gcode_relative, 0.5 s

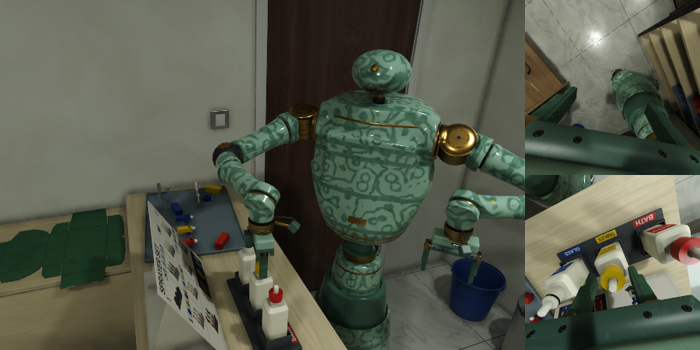R 508 -179 1017, -1 0 -100, 82 58 0, 50. L 270 282 991, 0 0 -100, 0 -100 0, 110. Base. Camera 1287 182 1694, -82 -38 -42, -43 90 1

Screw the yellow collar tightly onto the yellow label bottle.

T1 G91 G1 X0.8 Y-0.6 Z0.1 A0.0 B-0.2 C41.9 S49.9
